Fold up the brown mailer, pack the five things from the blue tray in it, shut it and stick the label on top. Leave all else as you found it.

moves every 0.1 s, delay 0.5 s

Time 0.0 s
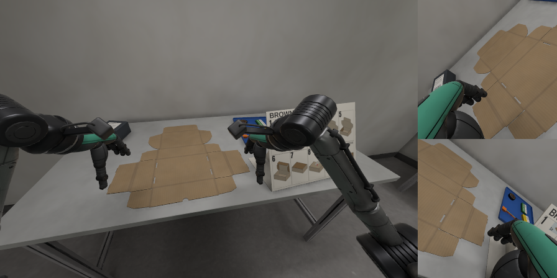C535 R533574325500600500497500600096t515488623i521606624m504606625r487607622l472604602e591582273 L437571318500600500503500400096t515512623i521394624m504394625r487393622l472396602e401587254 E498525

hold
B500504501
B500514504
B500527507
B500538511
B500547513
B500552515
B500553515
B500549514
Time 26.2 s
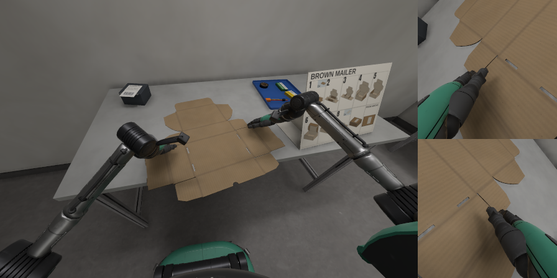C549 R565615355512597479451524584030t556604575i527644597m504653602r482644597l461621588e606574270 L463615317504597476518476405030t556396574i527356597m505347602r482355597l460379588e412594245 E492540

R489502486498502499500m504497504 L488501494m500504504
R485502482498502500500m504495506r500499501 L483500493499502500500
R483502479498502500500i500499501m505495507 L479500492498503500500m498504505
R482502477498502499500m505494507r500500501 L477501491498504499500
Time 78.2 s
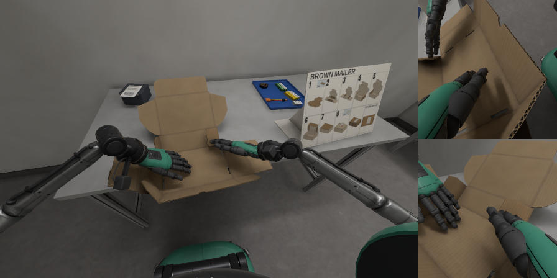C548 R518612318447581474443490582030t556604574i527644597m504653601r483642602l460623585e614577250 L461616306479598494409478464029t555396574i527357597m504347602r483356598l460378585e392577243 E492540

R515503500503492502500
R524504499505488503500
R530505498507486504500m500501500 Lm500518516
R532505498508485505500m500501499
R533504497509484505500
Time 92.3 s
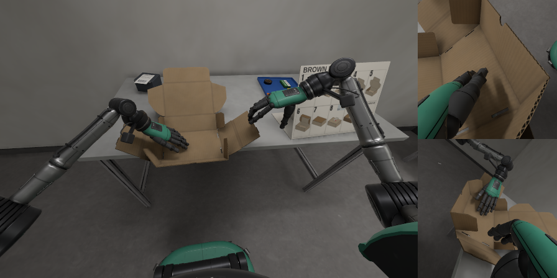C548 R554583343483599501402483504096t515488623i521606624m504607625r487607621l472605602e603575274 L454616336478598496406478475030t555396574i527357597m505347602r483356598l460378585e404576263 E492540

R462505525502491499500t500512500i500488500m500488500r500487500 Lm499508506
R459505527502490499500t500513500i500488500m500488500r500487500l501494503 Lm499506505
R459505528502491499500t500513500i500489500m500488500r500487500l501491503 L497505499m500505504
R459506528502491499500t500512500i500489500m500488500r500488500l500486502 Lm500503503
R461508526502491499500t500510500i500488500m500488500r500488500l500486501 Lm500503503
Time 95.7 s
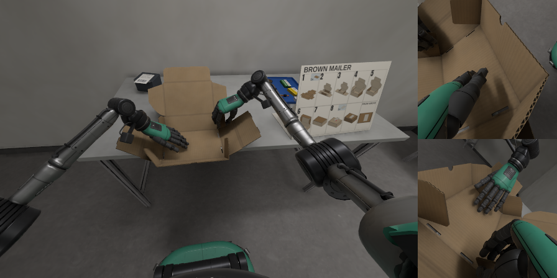C549 R517605365486599501404486475012t515533624i521559626m504560625r487560621l472561609e571571296 L454616336479598496406479475030t555396574i527357597m504347602r483356598l460378585e404576262 E492540

Rt500502499i500497499m500498500r500499500l500499500
Rt501513496i499492497m500499499r501497499l500495500
Rt503525490i499488495m500497498r501496499
Rt504532485i498484493m500494496r501495498l501497499
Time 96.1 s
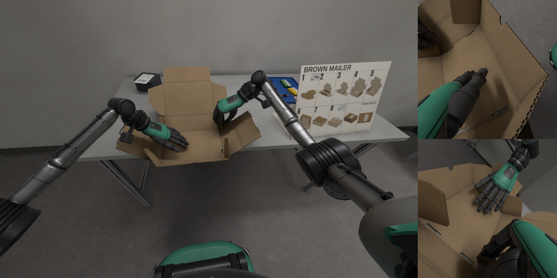C549 R517605365486599501404486475003t515537625i521553626m504556625r487554622l472554610e571571296 L454616336479598496406479475030t555396574i527357597m504347602r483356598l460378585e404576262 E492540

Rl502496498
Rt504530486i497483492m501495497r501495498
Rl501497499
R500502498498502497500
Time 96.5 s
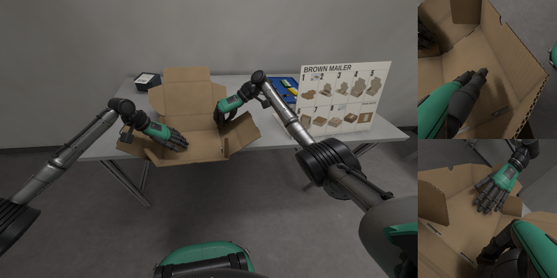C549 R517605365486599501404486475000t515536625i521550626m504553625r487553622l472552610e571571296 L454616336479598496406479475030t555396574i527357597m504347602r483356598l460378585e404576262 E492540

R498505494496503492500l502497499 Lm501502503
R496510489496506490500
R494515485497509490500
R495519485502512492500m500497499l500498499
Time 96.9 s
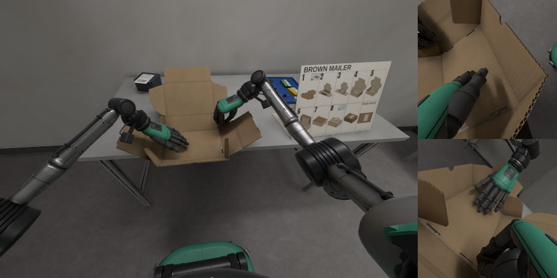C549 R517605365486599501404486475000t515538624i522550626m504552624r488552622l472551610e571571296 L454616336479598496406479475030t555396574i527357597m504346601r483356598l460378585e404576262 E492540

R496521487507514496500
R498519489511513499500
R499515492512509501500
R499512495509504502500
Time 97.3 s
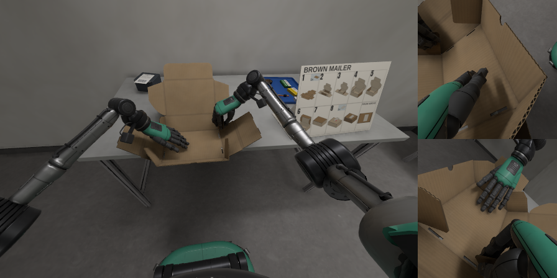C549 R516606362496600499402496481000t515538624i521550626m505551623r488551622l473550610e571572296 L454616336479598496406479475030t555396574i527357597m504346601r483356598l460378585e404576262 E492540

R500512497504502501500
R500513499 L500501500
R501516499
R501517499i498482492m500495498 Lm502503503
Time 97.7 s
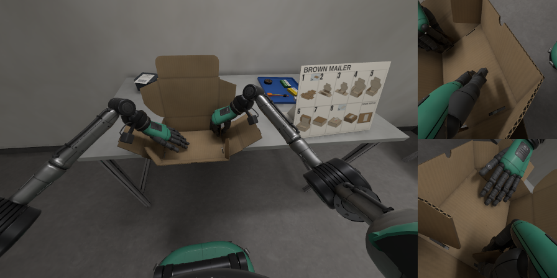C549 R514613357502599511400502497000t515539624i521551626m504552624r488551622l473550609e578580288 L454616336479598496406479475030t555396574i527357597m504345601r483356598l460378585e404576262 E492540

hold
Lm502503502
R502518499
hold
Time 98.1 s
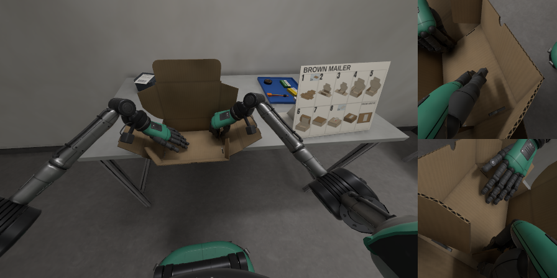C548 R514614357500598519400500500000t515539624i521551626m504551624r488550622l473550609e581584283 L454616337479598496406479475030t555396574i527357597m504346601r483356598l460378585e404576263 E492540

Lm501503503
L501496502498500502500m501503503
L504486501497499505500
L506475502497499506500m500503503
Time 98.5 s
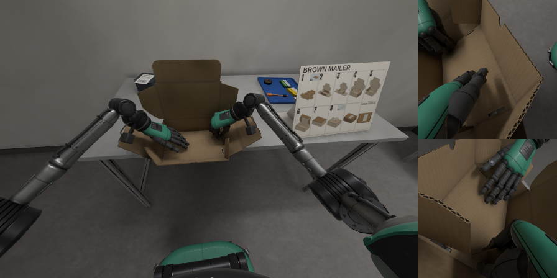C548 R513614357500598519400500500000t516538624i522550626m504551624r488550621l473549609e581584283 L455616337479598496406479475030t555396574i527357597m505346601r483356598l460378585e404576263 E492540

L505465503498499505500m499498499
L504457502498500503500m499497498
L502450501
L499449501500498499500
L494452500500494495500
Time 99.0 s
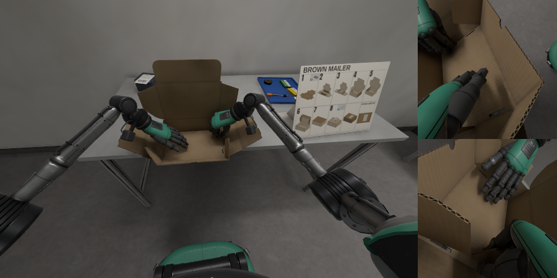C548 R513614357500598519400500500000t516538624i522550625m504550624r488550621l473549609e581584283 L455613336476597494406475475028t555396574i527357597m506349604r483356598l460378585e405575265 E492540

L489464498501490492500
L485481496501487490500
L484493495501486488500
L484497496501486488500
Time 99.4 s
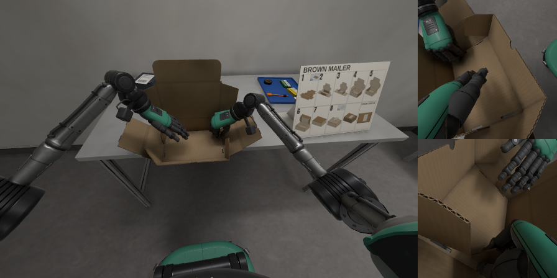C548 R513614357500598519400500500000t516538624i522550625m504550624r488550621l473549609e581584283 L456595336472596492408470475029t555396574i527357597m505347602r483356598l460378585e406569271 E492540

L484499496502485488500
L484499496502485488500
L484499495501486488500
L484499495501486488500
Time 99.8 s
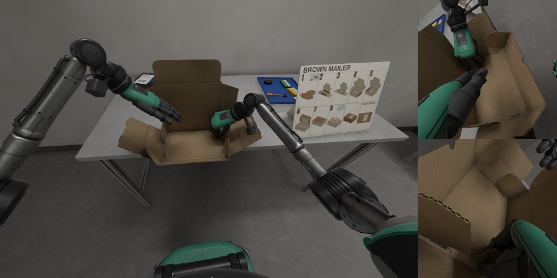C548 R513614357500598519400500500000t516538624i522550625m504550624r488550621l473549609e581584283 L453580334483598491409481462030t555396574i527357597m505347602r483356598l460378585e401566269 E492540

L485500496502486488500
L485500496502486488500
L485501495501486488500e489503466
L485501495501486488500
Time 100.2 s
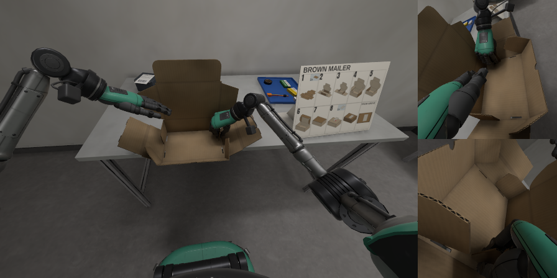C548 R513614357500598519400500500000t516538624i522550625m504550624r488550621l473549609e581584283 L447578331503600493418498443029t555396574i527357597m505347602r483356598l460378585e394570257 E492540

L485500495501486488500
L484501494501486488500
L485501495502486488500
L485501495502486489500
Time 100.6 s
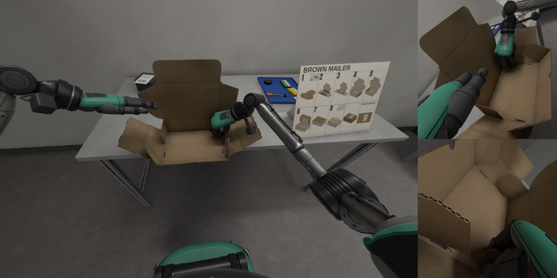C548 R513614357500598519400500500000t516538624i522550625m504550624r488550621l473549609e581584283 L441577329522598499432514428029t555396574i527357597m505347602r483356598l460378585e389573244 E492540

L485500495501486489500
L485500495501486488500
L486501495501486489500
L489502496501488491500
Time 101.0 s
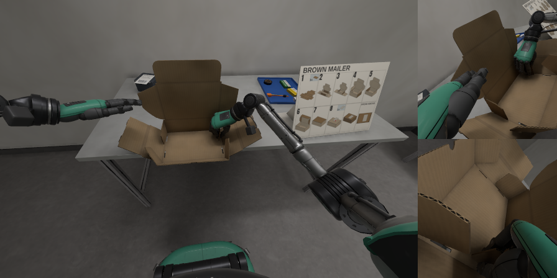C548 R513615358500598519400500500000t516538624i522550625m504550624r488550621l473549609e581584283 L436577326536593506450525417029t555396574i527357597m505347602r483356598l460378585e386575229 E492540

L492502498501492494500
L496502500500497497500
hold
hold
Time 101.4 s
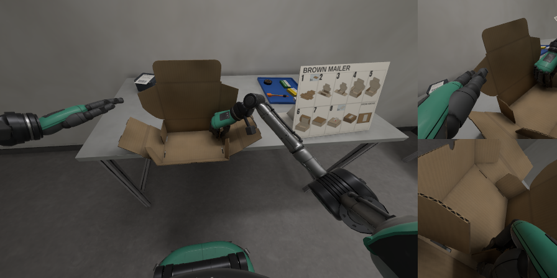C548 R513615358500598519400499500000t516538624i522550625m504550624r488550621l473549609e581584283 L429576324549585518474535410029t555396574i527357597m505347602r483356598l460378585e390580217 E492540

hold
hold
L502501503
L503500504
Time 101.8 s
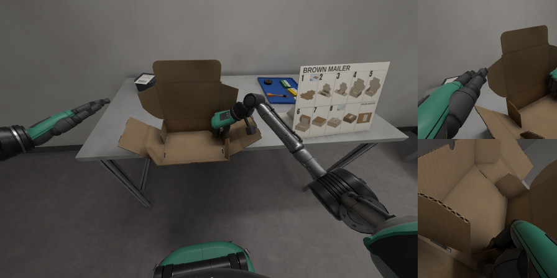C548 R513615358500598519400500500000t516538624i522550625m504550624r488550621l473549609e581584283 L425576322556578528492539408029t555396574i527357597m505347602r483356598l460378585e394585210 E492540

hold
hold
hold
Lt502501501i500501501
Lt517516510i498508509m499505505r500501501
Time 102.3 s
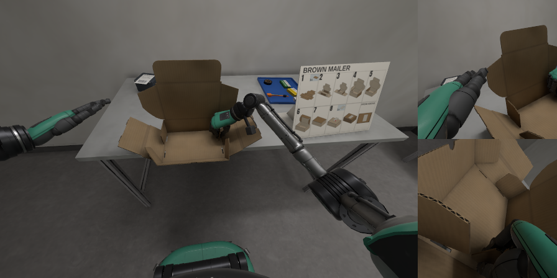C548 R513615358500598519400500500000t516538624i522550625m504550624r488550621l473549609e581584283 L426576322556578528492539408029t555396574i527357597m505347602r483356598l460378585e394585210 E492540

Lt522544528i496518517m499517514r502509509l501502503
Lt503573543i495527521m499532520r503520516l504505507
Lt462589541i496525517m500531515r504526518l508511512
Lt446573523m500529509r503528515l509513512
L500501502t454544505i499511505r502518508l507513510
Lt476521497r501510504
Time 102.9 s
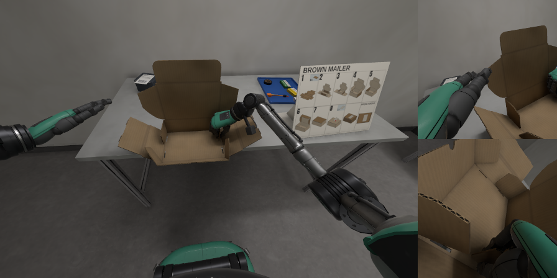C548 R513615357500598519400500500000t516538624i522550625m504550624r488550621l473549609e581584283 L426576322556578528492539408034t565404579i526361602m504350605r483356599l460378585e394584211 E492540

Lt489509498
Lt494504499r500501500l501501501
Lt498501499l501501501
Lt499500500l501500500
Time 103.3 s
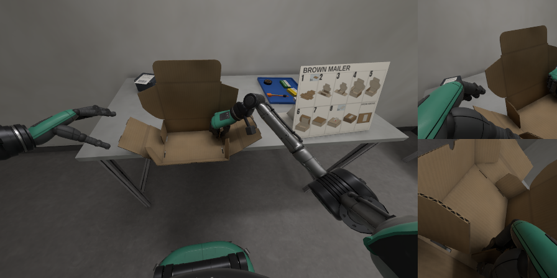C548 R513615357500598519400500500000t516538624i522550625m504550624r488550621l473549609e581584283 L426576322556578528492539408090t541491626i521388622m504385624r487383618l468388596e394584211 E492540

L498505501500498498500
L494512499501493495500
L490520496501489491500
L488524494501487489500
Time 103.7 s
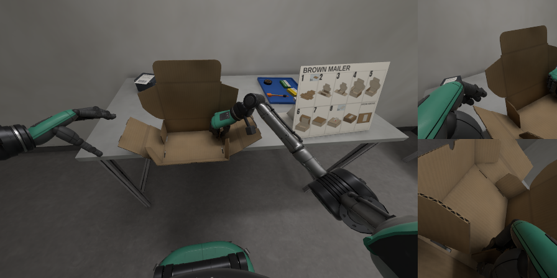C548 R513615357500598519400500500000t516538624i522550625m504550624r488550621l473549609e581584283 L426576322556578528492539408096t515512623i521394624m504393625r487393622l471395602e394584211 E492540

L487529493501486489500
L490536494502487490500
L499542497501490492500
L511544501500495495500
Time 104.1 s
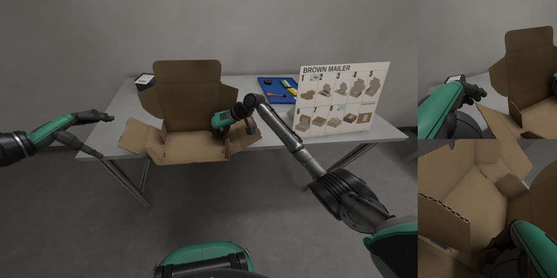C548 R513615357500598519400500500000t516538624i522550625m504550624r488550621l473549609e581584283 L424579321558575533500540408096t515512623i521394624m504393625r487393621l473398603e397586208 E492540

L522537505
L531522506
L535507505501499501500
L536496504505497502500
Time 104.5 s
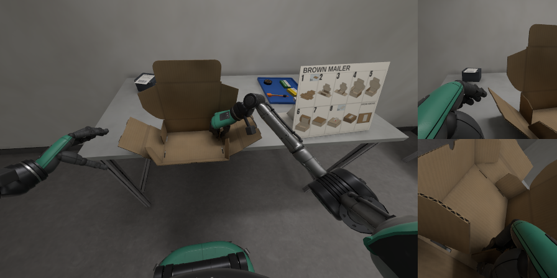C548 R513615358500598519400500500000t516538624i522550625m504550624r488550621l473549609e581584283 L420592318562564546524541412096t515512623i521394624m504393625r487393621l473398603e411593197 E492540

L535490502508495502500
L534485500510494502500
L534486500510494503500e526501488
L535489502508495503500e517500491
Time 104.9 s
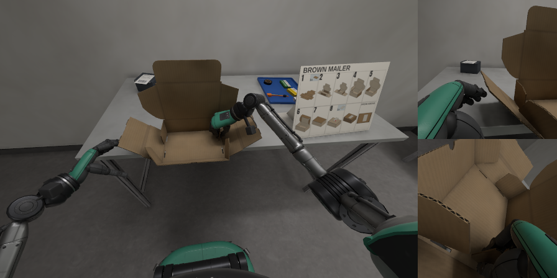C548 R513615357500598519400500500000t516538624i522550625m504550624r488550621l473549609e581584283 L430604319562562548527540413096t515512623i521394624m504393625r487393621l473398603e420597194 E492540

L535492504506498503500i501500500e510501497
L535495506503503506500i503502501e502502504
L531498510501506508500i503504502e495505513
L524499515498507510500i504505502e491508522
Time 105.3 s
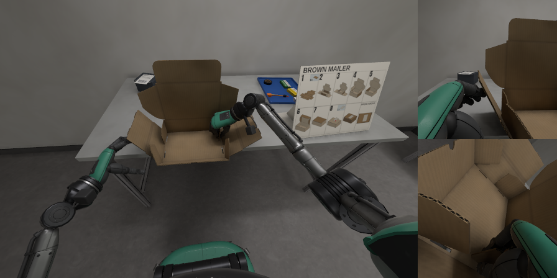C548 R513615357500598519400500500000t516538624i522550625m504550624r488550621l473549609e581584283 L444599319556557560532552421096t515512623i520394624m504393625r487393621l473398603e431599190 E492540

L517499522495506510500i504507503e489511531
L511497527494505510500i505507503e490512539
L507496529493504510500i505504502e491511542
L507499528491504510500e490509544
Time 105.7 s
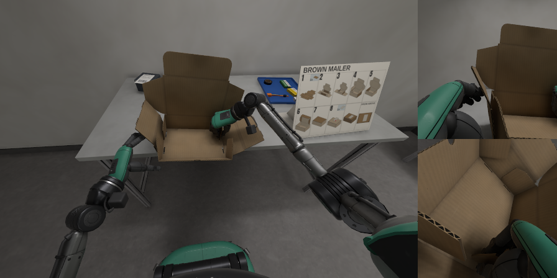C548 R514614358500598519400499500000t516537625i522549625m504550623r488549621l473548609e581584284 L456595320551555566531559426096t515512623i518390622m504393625r487393621l473398603e438599188 E492540

L508500524490505512500i506504502
L509503516489506514500t501498501
L509504510489507515500t502495502
L509506507489507516500t502494502i501500500
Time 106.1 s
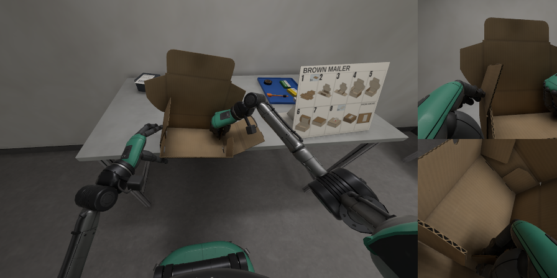C548 R514614358500598519400499501000t516536625i522548625m504549623r488548620l473548609e581584284 L463593328547565560517559421096t514513623i519394624m504393625r487393621l473397603e435603200 E492540

L508507507489506517500t502493503
L507508506490505517500t501493502i500497499
L506509506490504517500
L505512505490503516500i499496499
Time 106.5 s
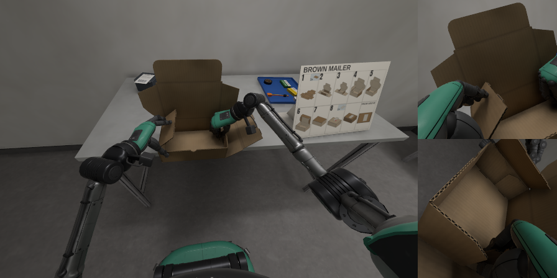C548 R514614357500598519400500500000t516537625i522548625m504549623r488549621l473548609e581584283 L466593335538580547502550413096t514517621i524398626m504393625r487393621l472397603e431606216 E492540

L504515504488501515500t500495502i499497499
L502521503486498512500i498497499
L501525502486497512500
L500525502489498514500i499500500m500502500
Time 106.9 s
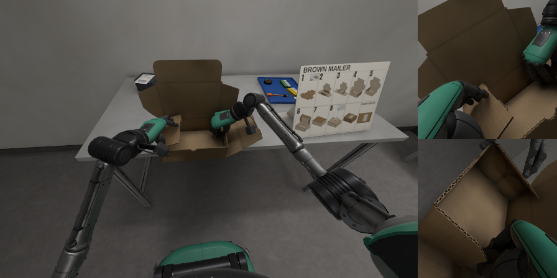C548 R514614357500598519400500500000t516537625i522548625m504549623r488549621l473548609e581584283 L468596336520592533485536408096t516513623i524397625m504393625r487393621l472397603e428604229 E492540

L499522502493498516500
L498520503496497515500t499499500r500504502
L497516503498496511500
L496510503499497506500t499499500r499505502
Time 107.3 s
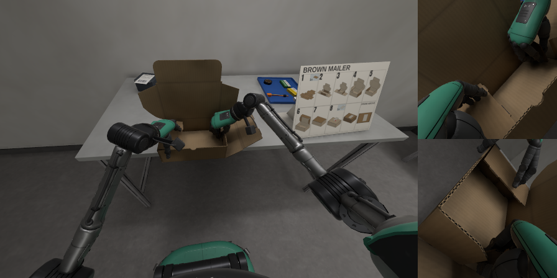C548 R513614358500598519400500500000t516537625i522549625m504549623r488549621l473548609e581584284 L469602336502599517480517403096t516510624i522393624m504392625r487393621l472397603e428602240 E492540

Lr499506502
hold
Lt500499500r499507502
hold
